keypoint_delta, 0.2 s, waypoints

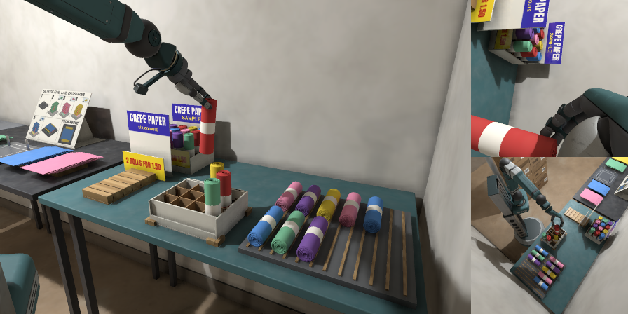R -78 120 800, 69 71 14, -16 -4 99, 33, tips 15 22 124, 21 70 125, 4 71 126. Base. Camera 432, 0 32 95, 100 0 0

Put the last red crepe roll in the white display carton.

R480510519498499516502501488t501519496i499489497m500493498 B500500500
